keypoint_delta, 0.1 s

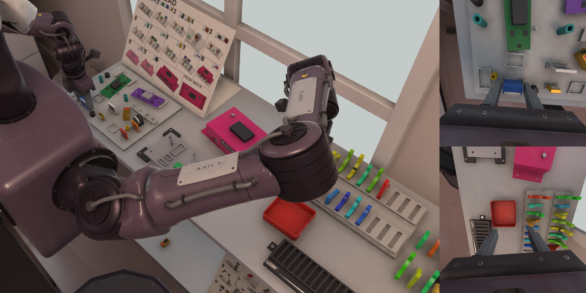R 204 834 629, 0 100 0, 59 0 81, 60. L -445 1006 1014, 0 100 0, 73 0 -68, 44. Base. Camera 1038, 0 77 63, 100 0 0

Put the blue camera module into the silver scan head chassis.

R500500500 L500500500470499528529500473 B500500500
